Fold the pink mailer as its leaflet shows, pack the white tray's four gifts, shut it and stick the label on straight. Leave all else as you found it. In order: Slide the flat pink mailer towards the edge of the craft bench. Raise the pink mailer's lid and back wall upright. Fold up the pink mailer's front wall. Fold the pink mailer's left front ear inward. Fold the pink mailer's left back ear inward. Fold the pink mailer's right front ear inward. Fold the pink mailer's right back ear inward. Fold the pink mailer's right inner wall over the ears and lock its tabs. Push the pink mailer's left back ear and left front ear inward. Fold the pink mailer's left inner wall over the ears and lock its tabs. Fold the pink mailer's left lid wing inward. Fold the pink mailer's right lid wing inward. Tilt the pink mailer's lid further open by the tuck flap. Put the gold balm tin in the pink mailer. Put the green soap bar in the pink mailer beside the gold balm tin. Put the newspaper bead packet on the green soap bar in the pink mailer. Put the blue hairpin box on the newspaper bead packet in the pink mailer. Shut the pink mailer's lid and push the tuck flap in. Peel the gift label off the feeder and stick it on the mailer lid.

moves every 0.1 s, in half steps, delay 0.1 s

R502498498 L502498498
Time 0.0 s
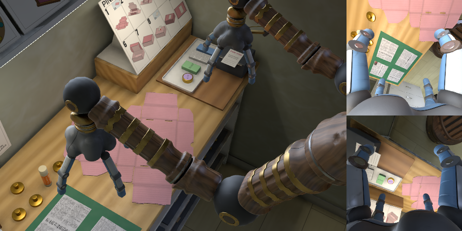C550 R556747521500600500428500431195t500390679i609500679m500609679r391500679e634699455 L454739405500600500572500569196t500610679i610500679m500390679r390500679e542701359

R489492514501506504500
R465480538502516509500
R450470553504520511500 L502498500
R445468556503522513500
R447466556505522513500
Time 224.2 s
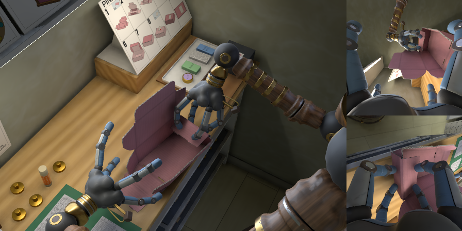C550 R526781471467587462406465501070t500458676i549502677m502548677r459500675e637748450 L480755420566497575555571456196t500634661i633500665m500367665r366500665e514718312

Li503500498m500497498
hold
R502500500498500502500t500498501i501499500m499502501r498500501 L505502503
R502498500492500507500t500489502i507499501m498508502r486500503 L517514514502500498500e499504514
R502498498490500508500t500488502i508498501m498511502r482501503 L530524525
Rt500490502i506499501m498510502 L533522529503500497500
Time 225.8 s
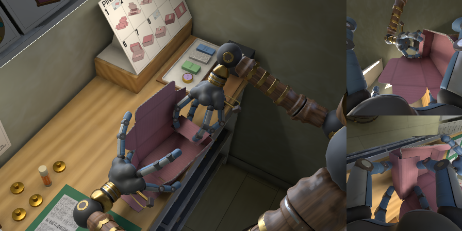C550 R526780471463583458408460503094t500444679i558500679m500557679r443500679e639748452 L495760435566491575557571458196t500637659i638500662m500362662r363500662e520725318

hold
hold
R504498501
hold
R504500501
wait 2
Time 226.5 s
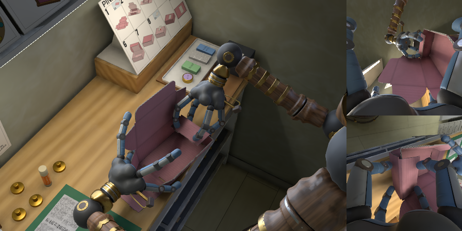C550 R526780471463583458408460503094t500444679i557500678m500557679r443500679e640748452 L495760435566491575557571458196t500637659i638500662m500362662r363500662e520725318

Lt500499501i499500500m500501500r501500500
L502500500t500497502i497500502m500503502r504500502
L498502500t500491506i487500508m500513508r513500508
Rm500499500 L496502499t500484509i476500513m500524513r524500513
L496504499t500481509i469500514m500531514r532500514
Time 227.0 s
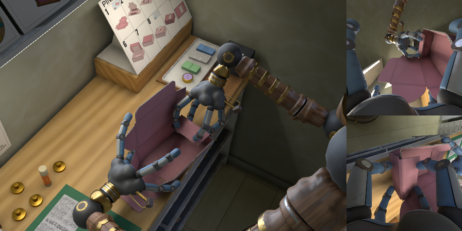C550 R526780471463583458408460503094t500444679i557500678m500557679r443500679e640748452 L494761435566491575557571458196t500631663i630500667m500370667r370500667e520725319

L498504500t500485506i475500510m500525510
L498502498t500482509i474500506m500526506r525501507
L498502498t500482511i480500506m500520506r521502507
Rm499500499 L498502498t500492506i494500503m500506503r509502504
L499504496t500504497i508500499m500492499r498502500
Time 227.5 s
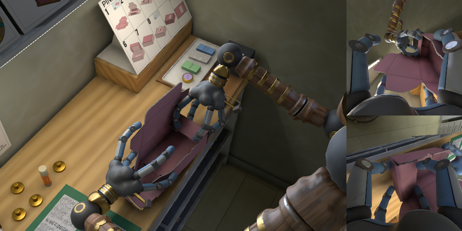C550 R526780471463583458408460503093t500444679i557500678m501556679r443500679e640748452 L492762434565491575557570458177t500606678i591500681m500409681r397498679e519725320

L501504496t500503497i506500496m500494496r500502497
Rm498501500 L502504498t500503498i504500497m500496497r500501498
L502502498t500497500i502500498m500498498r501501499
Lt500499499i503500499m500497499r500501500
L502500500t500503497i505500500m500495500r498501500
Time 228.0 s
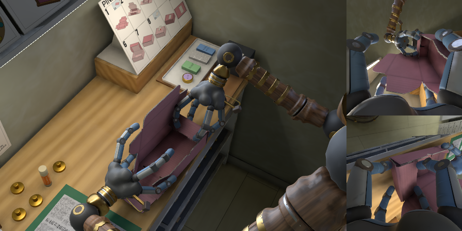C550 R526780471463583458408460502093t500443679i557500678m500557678r443500679e640748452 L492763433566491575557571458188t500609674i598500678m500402678r394498676e519725321

Rm499500501 Lt500505496i504500500
Rm500500501 Lr499501501
Lt500502498
Lt500499500
Lt500497502r502502501
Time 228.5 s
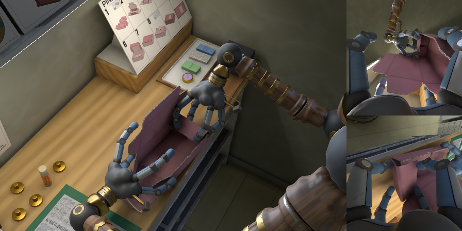C550 R526780471463583458408460503094t500443679i557500678m499557679r443500679e640748452 L492764433566491575557571458196t500615670i602500678m500397678r390498676e518725321

Lt500494503
Lt500492504
Lt500491504r503502500
Lt500491504
Ri500500501 Lt500492503r503502500
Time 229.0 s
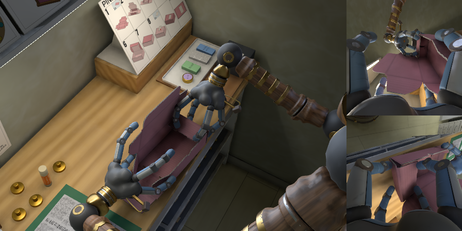C550 R526780471463583458408460503094t500443679i557500678m499557679r443500679e640748452 L492764433566491575557571458191t500608674i602500678m500397678r391498676e518725321

Lt500493503
Lt500494502r503503501
Ri500499500
Rm501500500
Rt500499500
hold
Rm500500499
hold
Ri500498500
Rm500501500
Rt500501500
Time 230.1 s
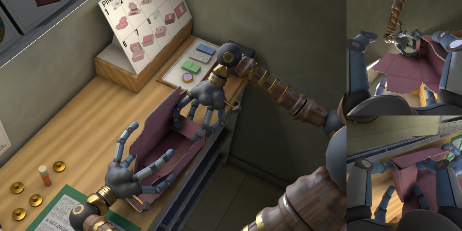C550 R526780471463583458408460503094t500443679i557501679m500557679r443500679e640748452 L492764433566491575557571458186t500603676i602500678m500397678r392498676e518725321

hold
Rm499502501 Lr504503502
hold
hold
Ri500497500 Lr504504501
hold
hold
Lt500497501
Rm500499500
hold
Rm500499499
Ri501497499 Lr504503501
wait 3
Rm500501500
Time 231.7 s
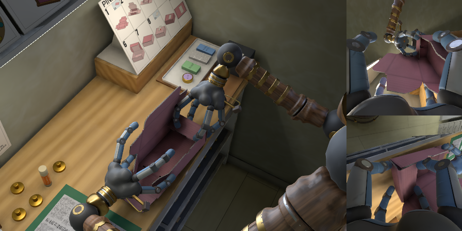C550 R526780471463583458408461503093t500443679i557500678m500556678r443500679e640748452 L492764433566491575557571458188t500604676i602500678m500397678r392499676e518725321

Ri500498501
hold
Rm500502501
Lr504502501
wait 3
Rt500501499
Rm499500499
hold
Rt500501500m499500499
Lr503502501
Ri501499500
hold
hold
Ri501499501m500500501 Lt500496500
hold
Rt500500501m501500501 Lr503503501
hold
Lt500496501
Ri501499500
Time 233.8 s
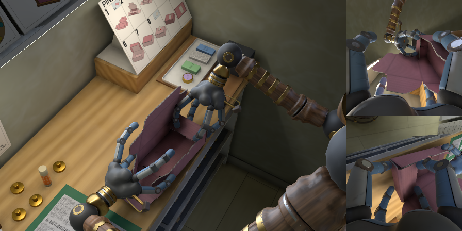C550 R526780471463583458408461503094t500443679i557500679m500557679r443500679e640748452 L492764433566491575557571458187t500604675i602500678m500397678r392499676e518725321

hold
Rt500500499
hold
hold
Ri501499499
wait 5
Ri500499501
hold
hold
Rm499500499
hold
hold
Lr503504501
hold
Ri500499500
hold
Ri500499500
Ri500499500
Ri500499500m500501500 Lr504503501
Ri500499500m500502501
Ri500499500
Ri500499500
Ri500499500
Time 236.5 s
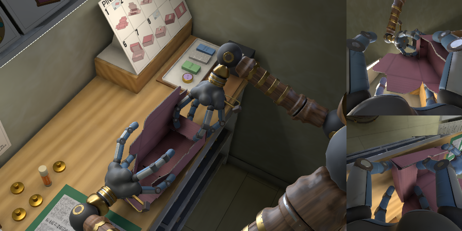C550 R526780471463583458408460503094t500443678i557500679m500557679r443500679e639748452 L492764433566491575557571458187t500604676i602500678m500397678r392499676e518725321

Ri500499500
Ri500499500m500499500
Ri500500501
Ri500501500
Ri500500499
Ri500500499
Ri500499500
hold
hold
hold
Rm500500499
hold
hold
Ri499499500
hold
hold
hold
hold
Rt500500501
Rm500501501
Ri500498501
hold
hold
Ri500498500
hold
hold
Rt500500499i500498499m500500499
Lr505503501
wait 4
Rm499501500
hold
hold
Rt500500501m500501501 Lr504502502
hold
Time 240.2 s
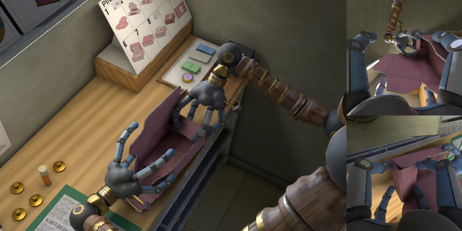C550 R526780471463583458408460503095t500443679i557500678m500557679r443500679e640748452 L492764433566491575557571458187t500604676i602500678m500397678r392499676e518725321

Ri499498501
hold
Rm500499500
Ri500499500
Lr504503501
Rt500500499
Rm500500499
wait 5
Ri500499499 Lr503504501
hold
Rm500501500
Rm500501501
hold
hold
Ri500500501
Rt500501501
hold
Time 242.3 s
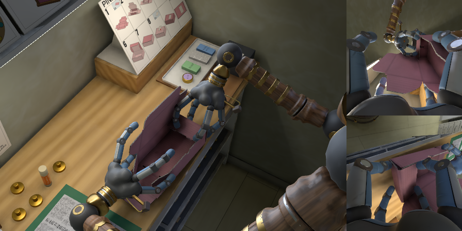C550 R526780471463583458408461503095t500443679i557500679m500557679r443500679e640748452 L492764433566491575557571458187t500604676i602500678m500397678r392499676e518725321

hold
Ri501500500
Rt500500499
hold
hold
hold
Ri500499500
hold
hold
Lr504503500
hold
hold
hold
hold
Lr504503502
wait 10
Ri500498500
hold
hold
Lr504502502
Rm500499499
Rt500500501
hold
hold
Rm500501500 Lr504503501
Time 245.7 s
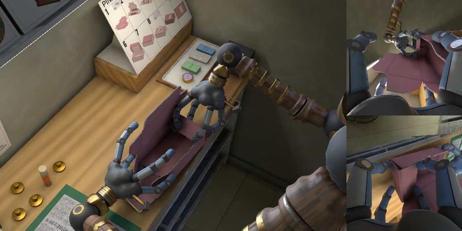C550 R526780471463583458408460503093t500443679i557500679m500556678r443500679e640748452 L492764433566491575557571458187t500603676i602500678m500397678r392499676e518725321

hold
Rt500500499m500502500
hold
hold
Ri499499500
hold
Rm500501501
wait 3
Lr504503500
Rm500499499
hold
hold
Lt500481508i489500500m500512500r517503501
Lt500488505i494500500m500506500r513503501
Ri501498500m500501501 L502500500t500496501i502500500m500498500r506504502
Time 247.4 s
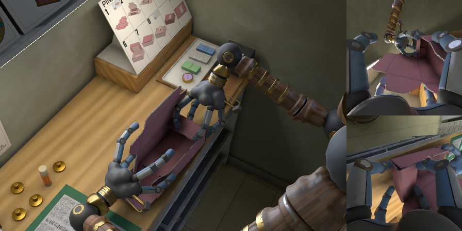C550 R526780471463583458408460503094t500443678i555501679m500556678r443500679e640748452 L492764433566491575557571458178t500601679i597500678m500404679r395496675e518725321

Lt500506495i512500500m500488500r498507503
Rt500501501 Lt500509494r497507503
Ri502498500m500499500 Lt500508495r497506502
Ri501500500 Lt500505497r498504501
Ri500501500 Lr498503501
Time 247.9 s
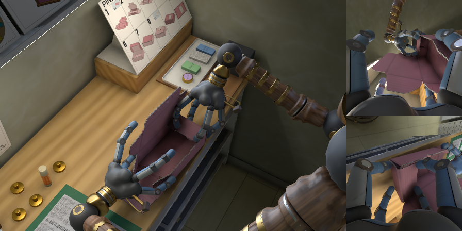C550 R526780471463583458408460503095t500443680i557498679m500557679r443500679e640748452 L492764433566491575557571458196t500611672i607500678m500393679r390501677e518725321

L502498500t500499500r499502500
Rt500501499m499500499 Lt500498501r499501500
Lt500497501r500500499
Lt500496501r500499499
Ri499501500
Lt500496502r500499500
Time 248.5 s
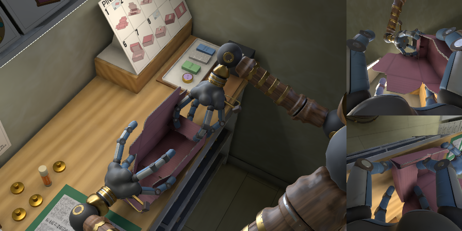C550 R526780471463583458408460503094t500443679i557500679m500557678r443500679e640748452 L492764433566491575557571458196t500611672i607500678m500393679r387501676e518725321

Ri499500500 Lt500496502r501499500
Lt500496502
hold
Rt500499500 Lr501500500
hold
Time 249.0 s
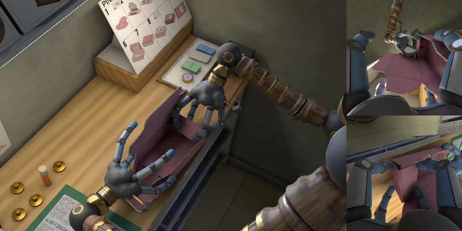C550 R526780471463583458408460503094t500443679i557500679m500557678r443500679e640748452 L492764433566491575557571458195t500607674i607500678m500393679r387498676e518725321

hold
Lr501501500
hold
hold
hold
Lt500499500
hold
Lr501501501
hold
Rm501500501
hold
Lr502501501
hold
hold
Rm499499499
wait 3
Rt500501500
hold
Lr502502500
hold
Rm500500501
Lt500498501
hold
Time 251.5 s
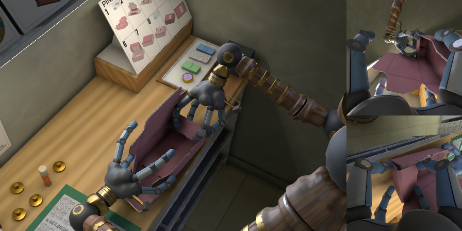C550 R526780471463583458408460503094t500443679i557500679m500557679r443500679e640748452 L492764433566491575557571458196t500608673i607500678m500393679r387499675e518725321

hold
hold
Rt500500501 Lt500498500r501501501
hold
Lr502500501
Rm499499499
hold
Rt500500499
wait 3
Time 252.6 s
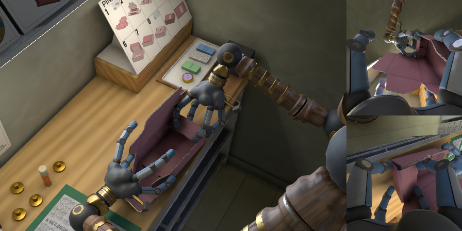C550 R526780471463583458408460503094t500443679i557500679m500557679r443500679e640748452 L492764433566491575557571458195t500607673i607500678m500393679r387499676e518725321

Lr502501501
Lt500498501
hold
hold
Rm500500501
hold
Lt500499500
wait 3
Rm500499499
hold
hold
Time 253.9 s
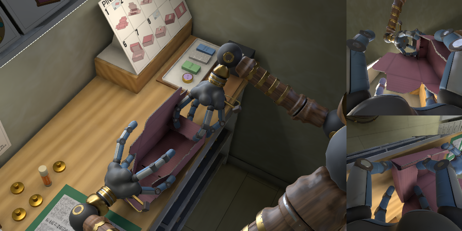C550 R526780471463583458408460503094t500443679i557500679m500557679r443500679e640748452 L492764433566491575557571458195t500607674i607500678m500393679r387499676e518725321

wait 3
Rm501500500
hold
hold
Rm499500500
hold
Lr502502501
hold
Rm499501500
hold
hold
Lr502501501
hold
Rm500500501
Rt500500501
hold
Lr503500500
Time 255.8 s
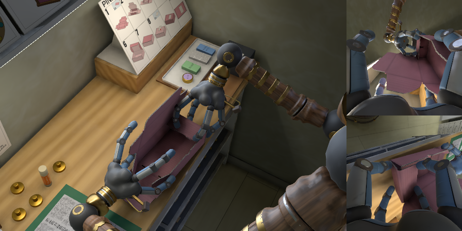C550 R526780471463583458408460503095t500443679i557500679m500557679r443500679e640748452 L491764433566491575557571458195t500607674i607500678m500393679r387499676e518725321

hold
Lt500498501
Rt500502499m499498499
R499500504500494500500t500503499i498500500m500497499r502500500
R494502507500484500500t500507499i492500499m500491498r508500499 Lr501501501
R492502507502484498500t500513496i482500495m500482495r518500495e437494468 Lt500499500
R495502505505492497500t500508498i488500497m500488497r511500497e456496476
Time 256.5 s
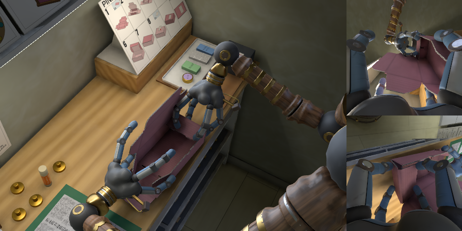C550 R525781472466583455408460496084t500448679i553500678m500552678r447500678e635748450 L492764433566491575557571458195t500607674i607500678m500393679r387499675e518725321

R498502500508498493500i495500500m500496500r504500500
R500502500515502489500
R500504498517502487500t500501501i501500501 Lt500499500
R500506498517500489500
R500506500515500489500
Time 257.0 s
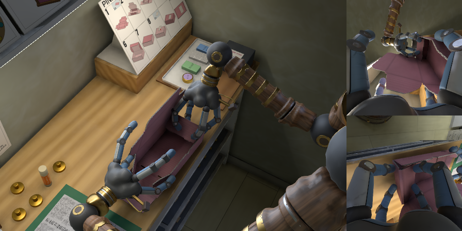C550 R524782473474590464405469491070t500454677i545500677m501544677r455500677e628747446 L492764433566491575557571458195t500608673i607500678m500393679r387499675e518725321

R500504498514500491500m499499500
R502502498509500494500 Lr503502502
R504500501505500497500
R502500500
L504498501r503501501
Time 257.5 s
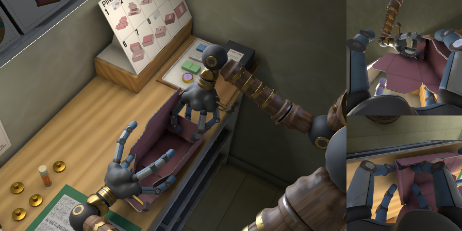C550 R524783473479594472404475488069t500455678i545500677m500544677r455500677e626746444 L491764433566491575557571458195t500608673i607500678m500393679r387499676e518725321

hold
hold
Lt500498501
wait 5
Lt500499500
hold
Lr503501500
hold
hold
hold
Lr502501501
hold
hold
hold
Lr502501502
hold
hold
Lr503501501
hold
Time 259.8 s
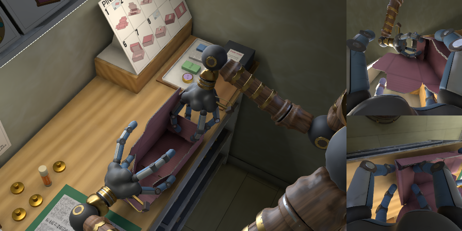C550 R524783473479594472404475488069t500455678i545500677m500544677r455500677e626746444 L492764433566491575557571458196t500608674i607500678m500393679r387499676e518725321

hold
Lt500499500
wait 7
Lt500498501
hold
hold
Lr502501500
hold
Lt500499500
hold
hold
hold
hold
hold
R502500502504496499500 Lr502501501
R501500504509492498500
R500502502513494497500 Lt500499500
R500504502515498495500 Lr503501502
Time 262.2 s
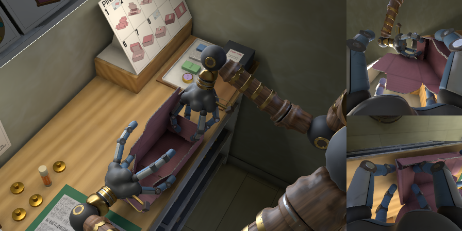C550 R524783473481595474404476484069t500455678i545501677m500544677r455500677e625746444 L492764433566491575557571458196t500608673i607500678m500393679r387499675e518725321

R500504500515500495500
R502506500517502495500i500498500
R502506500520502494500
R502504500518500494500
R502502500515500497500 Lt500497501
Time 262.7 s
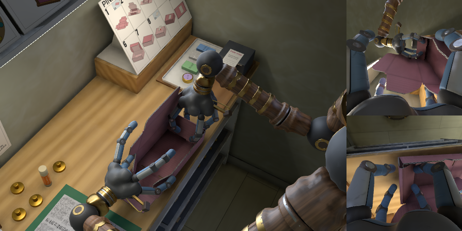C550 R524784474486598488403484482069t500455678i544502677m500544677r455500677e624746442 L492764433566491575557571458196t500609673i607500678m500393679r387498676e518725321

R503502503515500499500
R503502503513500499500 Lr503502501
R504502501513500499500 Lt500496501
R504502501
hold
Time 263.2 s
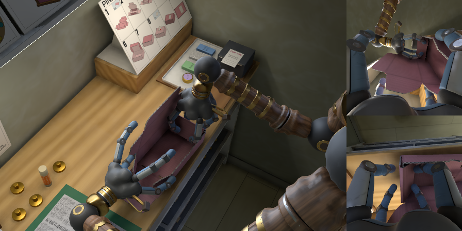C550 R524784475488599499403488481069t500455678i545503677m500543677r455500677e625746442 L492764433566491575557571458196t500609673i607500678m500393679r387498676e518725321

hold
hold
Lt500496502r503502500
hold
Lr502503500
Lt500496501
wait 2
